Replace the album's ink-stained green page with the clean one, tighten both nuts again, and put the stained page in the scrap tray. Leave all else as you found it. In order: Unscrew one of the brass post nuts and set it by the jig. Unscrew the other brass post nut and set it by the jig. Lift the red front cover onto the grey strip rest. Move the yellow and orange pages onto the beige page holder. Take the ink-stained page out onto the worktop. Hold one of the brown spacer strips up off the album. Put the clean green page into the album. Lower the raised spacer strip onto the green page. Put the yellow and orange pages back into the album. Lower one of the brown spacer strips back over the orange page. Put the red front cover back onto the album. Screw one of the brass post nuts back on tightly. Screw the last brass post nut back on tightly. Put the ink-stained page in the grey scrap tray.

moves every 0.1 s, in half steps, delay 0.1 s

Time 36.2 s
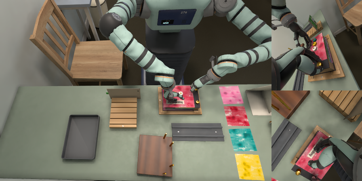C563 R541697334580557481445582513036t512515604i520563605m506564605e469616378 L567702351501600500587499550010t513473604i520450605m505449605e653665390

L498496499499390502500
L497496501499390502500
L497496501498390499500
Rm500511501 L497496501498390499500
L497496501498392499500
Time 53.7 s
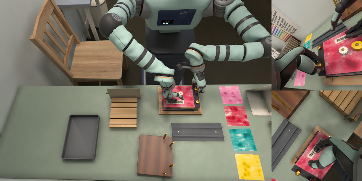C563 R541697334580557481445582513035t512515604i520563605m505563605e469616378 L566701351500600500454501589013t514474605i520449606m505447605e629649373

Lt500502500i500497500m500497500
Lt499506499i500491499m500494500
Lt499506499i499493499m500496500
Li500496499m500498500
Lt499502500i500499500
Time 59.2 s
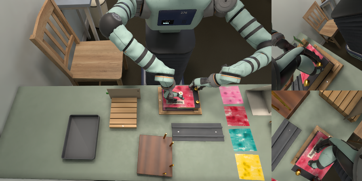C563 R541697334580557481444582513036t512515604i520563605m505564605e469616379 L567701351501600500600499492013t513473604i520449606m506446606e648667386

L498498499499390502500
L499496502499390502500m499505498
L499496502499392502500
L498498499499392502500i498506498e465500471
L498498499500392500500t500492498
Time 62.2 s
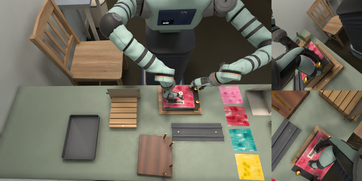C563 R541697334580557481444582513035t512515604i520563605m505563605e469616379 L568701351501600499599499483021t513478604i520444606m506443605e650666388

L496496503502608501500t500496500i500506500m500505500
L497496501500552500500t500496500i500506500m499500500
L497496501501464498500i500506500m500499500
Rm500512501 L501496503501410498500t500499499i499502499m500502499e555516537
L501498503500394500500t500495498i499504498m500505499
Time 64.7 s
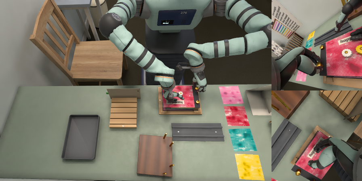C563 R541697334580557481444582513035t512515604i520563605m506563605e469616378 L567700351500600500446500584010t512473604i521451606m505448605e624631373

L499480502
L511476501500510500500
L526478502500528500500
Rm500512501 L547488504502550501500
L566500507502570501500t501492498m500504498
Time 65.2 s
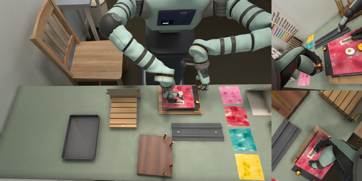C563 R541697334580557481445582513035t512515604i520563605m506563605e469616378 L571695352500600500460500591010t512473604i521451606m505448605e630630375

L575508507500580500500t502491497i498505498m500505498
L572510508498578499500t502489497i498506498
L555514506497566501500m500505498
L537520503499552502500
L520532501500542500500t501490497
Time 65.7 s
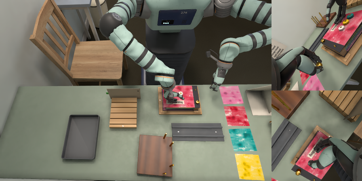C563 R541697334580557481444582513036t512515604i520563605m506564605e469616379 L588699353500600500525500597010t512472604i520451606m505448605e662640398

Rm499511501 L511544501500536500500
L506550501502534501500
L502552501502532501500
L497544501500524500500
Rm500510501 L497530501
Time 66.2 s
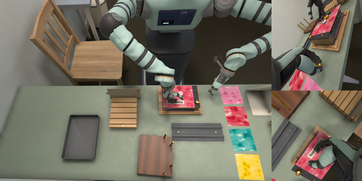C563 R541697334580557481444582513036t512515604i520563605m505564605e469616378 L591712353500600500555500583010t512472604i520451606m505448605e667644404

L499522502500504500500t500491497i499505498
L499516502t500493498i499504499m500504499
L499510502
hold
Lt501492498m500504498
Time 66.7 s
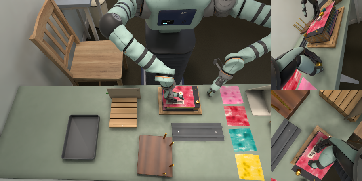C563 R541697334580557481444582513036t512515604i520563605m505564605e469616378 L591717353500600500558500581010t512473604i520452606m505448605e667648404

Lt501491497m500505497
L499498502t501489497i499505498m500506497
hold
Lm500505498
hold
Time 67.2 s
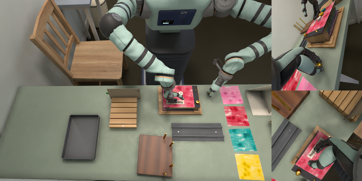C563 R541697334580557481444582513036t512515604i520563605m505564605e469616378 L591717353500600500558500581009t512472604i520452605m505449605e667648404

hold
Lt501494498i500503499m500503499
Lt500499500i500501500m500501500
Lt500501500i500499500m500499500
L498498499t500501500i499498500m500498500
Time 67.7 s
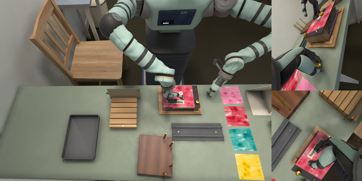C563 R541697334580557481444582513036t512515604i520563605m505564605e469616378 L591717353500600500558500581011t512474604i521452605m505448605e667648404

Lt500502500i500497500m500498500
Lt500502500i500497500m500497500
Lt501507500i500489500m500492500
Lt501508500i500488500
Lt501508499m500496500
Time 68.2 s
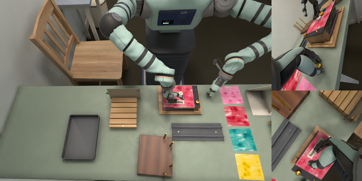C563 R541697334580557481444582513036t512515604i520563605m505564605e469616378 L591717353500600500558500581022t512478605i520445605m505442605e666648404

Rm500510501 Lt500503500
Lt500499500
hold
L499490502
L497476501i500501499
L496460500500516500500i500502500
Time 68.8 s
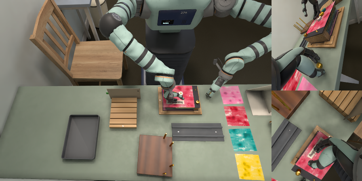C563 R541697334580557481444582513036t512515604i520563605m505563605e469616378 L591716353500600500558500581030t513481604i520438605m505440605e667647404

L495444502500544500500i500502500
L491432500500566500500
L487426495500580500500i500501500
Rm501509501 L479432489500588500500i500501500
L467446481502592501500
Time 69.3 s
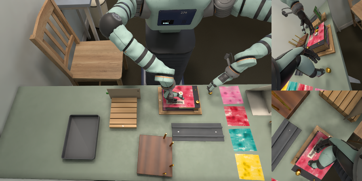C563 R541697334580557481444582513036t512515604i520563605m505564605e469616378 L589701353501600500588499548029t513481604i520440605m505440605e666638405

L454464467502594501500t500498500
L440482451501592503500t501494499i500502500m500502500
L433496443502590501500t500499500i499500500m501500500
L433504443500586500500t500496500i500502500m500502500
L440506451498574499500t500502500i500500501m500501500
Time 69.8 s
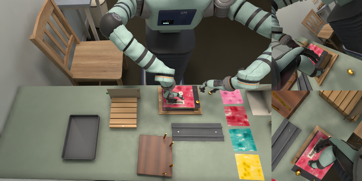C563 R541697334580557481444582513035t512515604i520563605m506563605e469616378 L576694342499600501593501463024t513478604i520441605m505441605e647646383

Rm500510502 L454512463498558499500t500502500i501500500e386526450
L472518476498538499500e418532471
L487524491497516496500e459532488
L498520499e486524497
L502508501i499500500
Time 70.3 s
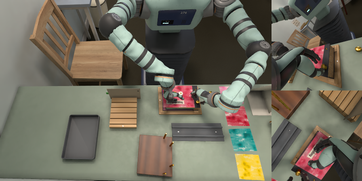C563 R541697334580557481445582513035t512515604i520563605m505563606e469616379 L566698333499600501566501425025t513480604i521441605m505442605e623653371

hold
Rm500510500
L499498502500500500500
L500502500
L502506501
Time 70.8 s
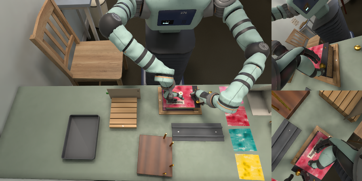C563 R541697334580557481445582513035t512515604i520563605m505563605e469616379 L566699333500600500566500425026t513480604i520441605m505442605e623654371

L502508501
L502508501
Rm501511500 L502506501
L502502501
hold
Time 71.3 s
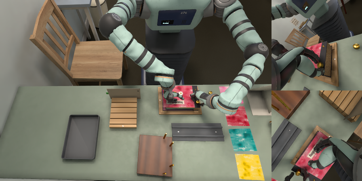C563 R541697334580557481445582513035t512515604i520563605m505563605e469616379 L566702333500600500566500425026t513480604i520441605m505442605e623656371

Rm500512501 Lt500499500i500502500m500501500
Lt500496500i500504500m500504500
Rm500512502 Li500504500
Lt500496500i500504500m500504500
Lt500497500i500504500m500504500
Lt500497500i500504500m500504500
Lt500497500i500505500m500504500
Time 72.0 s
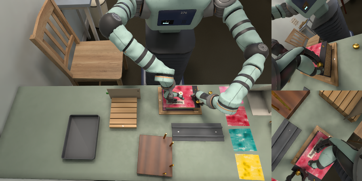C563 R541697334580557481445582513036t512515604i520563605m505564605e469616379 L566702333500600500566500425015t513475604i520447605m505447605e623656371

Lt500497500i501500500m500499500
Li500502499m500501499
Lt501491497i499505498m500505498
Lt501485494i498509497m500509496
Lt501483494i498509497m500509496
Li498510497m500509496
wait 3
L499498502500494500500
L499498502500458500500
Rm500511501 L499498502500416500500
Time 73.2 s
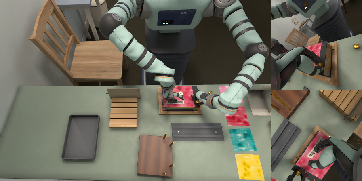C563 R541697334580557481445582513036t512515604i520563605m505564605e469616379 L566702333500600500568500426010t513472604i520449605m506449605e623656371

L501498503500396500500
L500496500499392502500t504483494i499507497e579486539
L498496499499392502500
Rm500510502 L498496499499390502500t508483494m498510496
L498496499499392502500
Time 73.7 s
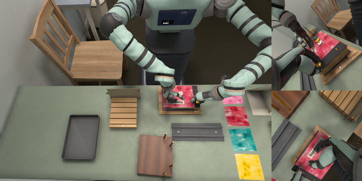C563 R541697334580557481444582513036t512515604i520563605m505564605e469616379 L566702333501600500600499509010t509472604i520451605m506449605e644653380

L497496501501396503500
L496496503501396503500i498508497m500507497
Rm500510501 L497496501500394500500
L496496500500392500500
L496496500498390499500
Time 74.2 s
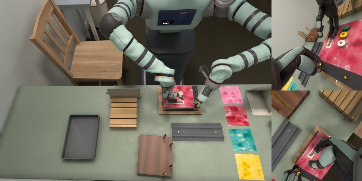C563 R541697334580557481444582513036t512515604i520563605m505563606e469616379 L566702333500600501545499589009t514472604i520450605m505451604e645644381

Rm500510500 L496496500498392499500
L496496498501396498500t501485495i499507498m500505498
L496494498501428498500t500494498i500503499m500502499
L496494498499470497500t501500500i500499500m500499500
Lt501501500i500498500m500499500
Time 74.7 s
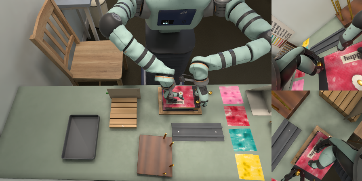C563 R541697334580557481444582513035t512515604i520563605m505563605e469616378 L566702333499600500456499590010t513473604i520450605m505451604e627639372

L498496499501498498500t502501500i500497500m500498500
Lt501501500i500497500m500498500
Lt501503500i500495500m500495500
Lt500505499i500495500m500493500
Lt499504500
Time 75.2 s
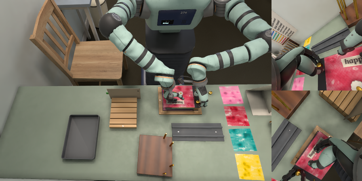C563 R541697334580557481445582513035t512515604i520563605m505563605e469616378 L566702332499600500453500588017t514477605i520446605m505447605e625638372

Rm501511501 L501498503500504500500t499502500i500497501m501497501
L501498503500538500500
Rm501512501 L499498502500580500500i500499500e569530524
L502498501500602500500t499500500
L504498502500610500500
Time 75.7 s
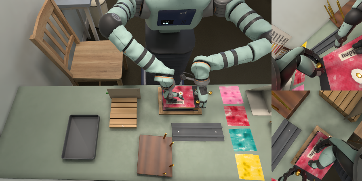C563 R541697334580557481445582513035t512515604i520563605m505563605e469616378 L566702333500600501481499598026t513480604i520442606m505442606e632641374

L502498501499610502500
Rm500511501 L502500501499610502500
L502498501499608502500
L501496498501606503500m500499500
L501498498501606503500
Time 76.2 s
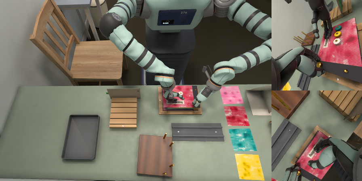C563 R541697334580557481444582513036t512515604i520563605m506563605e469616379 L566702333501600501574499567026t513480604i520442605m505442605e647646383

L498498499501608503500t500499500m500502500
L497496501501610503500t500495500i500504500m500505500
L497496501501610503500m500505500
L497496501501610503500t500495500i500504500m500506500
L497496501500608500500t500496500i500504500m500506500
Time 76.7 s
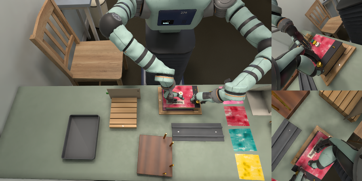C563 R541697334580557481444582513035t512515604i520563605m505563605e469616379 L567702333500600500596500472020t513477604i520444605m505446605e637655377

L496498503500544500500t500496500i500504500m500506500
L498498504501456498500t500496500i500504500m500500499e534496513
Rm500512502 L503498504501406498500t500499500i499500500m500502499
L504498502500394500500t501494498i499501499m500503498
L502498501500390500500t502491497i499503499m499507498
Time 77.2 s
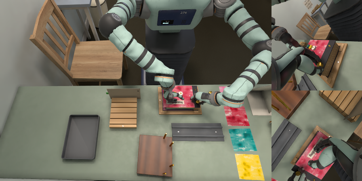C563 R541697334580557481444582513035t512515604i520563605m505563605e469616379 L566702333500600500594500465013t512474605i520448605m506449606e635655376

L499498502500390500500t502489496i499505498m499508497
L499496502500392500500t502490497
L500496504499396502500
L499498506499396502500
Rm500511500 L498496504499394502500i500505499
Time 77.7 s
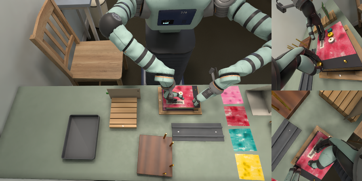C563 R541697334580557481444582513036t512515604i520563605m505564606e469616379 L567702333501600501579499561010t513472604i519448605m505451605e647645383

L496496503498392499500e453484469
L495496502498390499500
Rm500511501 L496496500498390499500
L496496500499392497500m500504498e406466460
L496496500499420497500t501495499i499502500m500502500
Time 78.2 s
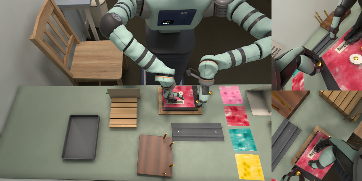C563 R541697334580557481444582513036t512515604i520563605m505564605e469616378 L567702333498600501488499599009t512472604i520449605m505452605e635640376

L497496501499462497500t501500500i500499500m500499500
L498496499499518497500t501501500i500499500m500499500
L498496499500570500500t501502500i500498500m500498500
Rm500510501 L500496500500600500500t501502500i500497500m500498500
L500498500498608499500t500503500i500496500m500497500
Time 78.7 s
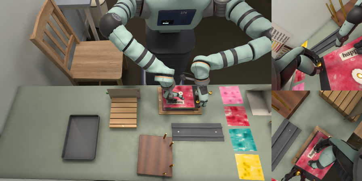C563 R541697334580557481444582513036t512515604i520563605m505564605e469616378 L566702333499600501477499597013t512474604i520447605m504450605e632639374

L500498500499610502500t500505500i500495500m500492499
L499498502501610503500i500497500m501493500
L500498500499608502500t501503500i500498500
L502498496499604502500
L502498496502604501500
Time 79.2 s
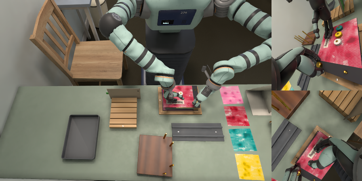C563 R541697334580557481444582513036t512515604i520563605m505564605e469616379 L566702333501600500572499569025t512479604i520442605m505442605e647645383

Rm501510501 L498496499501606503500
L496496500503608504500t500495500i500505500m500505500
L496498503504610502500
L496498503502610501500i500505500m500505500
L496496503500610500500t500496500i500505500m500505500
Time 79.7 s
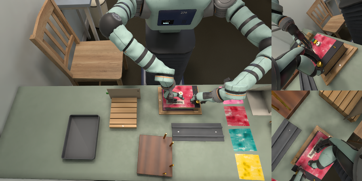C563 R541697334580557481444582513036t512515604i520563605m506564605e469616379 L567702333500600500597500475019t513477604i520445605m505445605e638654377

L496496503501560498500t500496500i500505500m500506500
L497498501501472498500i499500500m500500499e514512507
L501498503501414498500t500499499i499502499m500501499
L503498504502394501500t501494498i499504498m500502498
Rm500511501 L501498503502390501500t502490497i499507498m500506498
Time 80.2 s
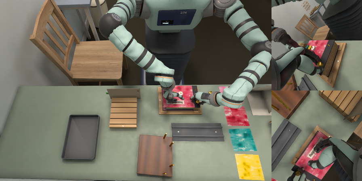C563 R541697334580557481445582513035t512515604i520563605m506563605e469616379 L566702333500600500592500460013t512474605i520447606m505448605e634657376

L499496502500390500500
L499496502500392500500
L498496504501396503500
L498498504501396503500
L498498504500394500500t501490497
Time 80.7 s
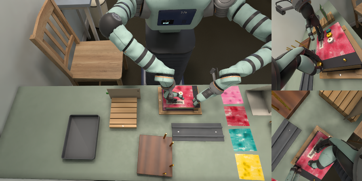C563 R541697334580557481444582513035t512515604i520563605m505563605e469616379 L566702333501600500582499558011t513473604i520449605m506450605e648648383

L498496504500390500500
L497496501500388500500
L497496501498390499500
L497496501499390497500e408466457
L497496501499410497500t501495498i499503499m500502499
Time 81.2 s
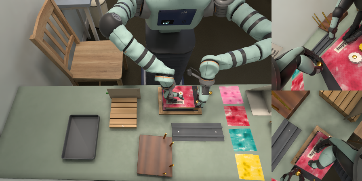C563 R541697334580557481444582513035t512515604i520563605m505563605e469616378 L566702333499600501493499600010t512472604i520449605m506450605e637644376

L499496502499454497500t500499500i500501500m500501500
L500496500499486497500t500501500i500499500m500499500
Lt500501500i500498500m500498500
L499496502501498498500t501502500i500497500m500497500
Lt501502500i500497500m500497500
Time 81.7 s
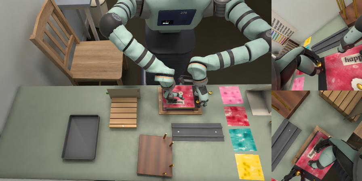C563 R541697334580557481444582513035t512515604i520563605m505563605e469616379 L566702333499600500454500589014t511475604i520448605m506449605e626639372

Lt501505500i500495500m500494500
Rm500511502
hold
hold
L500498500500530500500
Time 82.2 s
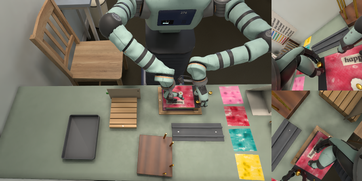C563 R541697334580557481444582513036t512515604i520563605m505564606e469616379 L566702333500600500453499588024t512479604i520442605m506442605e625638372

L500498500500574500500
L502498501499600502500
Rm500511500 L504498500499608502500
L503498499499610502500
L500498500499610502500
